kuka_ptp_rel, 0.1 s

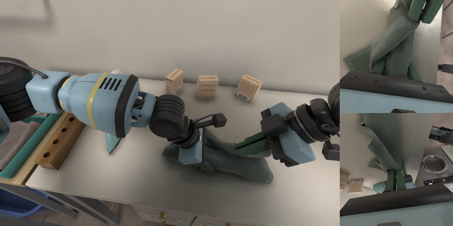R joints 140 55 -116 126 -68 46 -31, 416 -127 932, 0 56 -83, -100 0 0, 5. L joints 114 22 -101 110 80 -45 -1, 426 -68 843, 2 -56 -83, -100 0 -2, 49. Torso joints 378. Base. Head 9 49. Camera 202 12 1278, 65 10 -75, 15 -99 0

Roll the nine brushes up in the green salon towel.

R: PTP_REL {A1 -0.30, A2 0.21, A3 -0.49, A4 1.00, A5 -1.36, A6 -0.70, A7 0.98}
R: GRIP(6.4)
L: GRIP(48.7)
